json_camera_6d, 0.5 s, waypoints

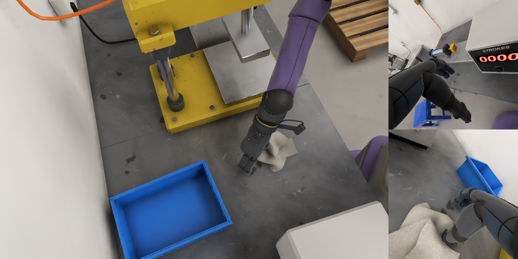R 176 80 899, 14 40 91, -66 72 -21, 64, tips 16 3 106, 26 82 106, 7 82 106. L 527 222 547, 14 39 91, 47 -84 28, 83, tips 17 11 104, 26 -92 107, 7 -92 107. Camera 868, -11 -45 -89
{"right": {"position": [0.176, 0.080, 0.899], "rotation": [0.734, 0.572, -0.367, -0.664, 0.718, -0.210], "gripper": 0.064, "thumb": [0.016, 0.003, 0.106], "index": [0.026, 0.082, 0.106], "middle": [0.007, 0.082, 0.106]}, "left": {"position": [0.527, 0.222, 0.547], "rotation": [-0.873, -0.384, 0.302, 0.466, -0.838, 0.284], "gripper": 0.083, "thumb": [0.017, 0.011, 0.104], "index": [0.026, -0.092, 0.107], "middle": [0.007, -0.092, 0.107]}}

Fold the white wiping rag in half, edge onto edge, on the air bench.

{"right": {"position": [0.178, 0.069, 0.882], "rotation": [0.759, 0.543, -0.359, -0.643, 0.710, -0.286], "gripper": 0.037, "thumb": [0.017, 0.017, 0.106], "index": [0.026, 0.069, 0.107], "middle": [0.007, 0.069, 0.106]}, "left": {"position": [0.528, 0.221, 0.547], "rotation": [-0.873, -0.383, 0.302, 0.466, -0.838, 0.284], "gripper": 0.083, "thumb": [0.017, 0.011, 0.104], "index": [0.026, -0.092, 0.107], "middle": [0.007, -0.092, 0.107]}}
